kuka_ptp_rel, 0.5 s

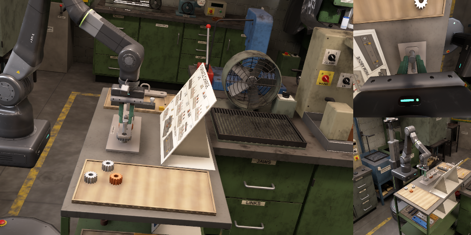R joints 7 26 92 0 62 82, 485 -122 126, 0 0 -100, -100 -1 0, 21. Torso joints 480. Base. Camera 540 -1416 737, 9 91 -41, 99 -3 13

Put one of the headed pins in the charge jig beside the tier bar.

PTP_REL {A1 0.07, A2 1.05, A3 1.19, A4 0.00, A5 -2.24, A6 -0.06}
GRIP(11.9)
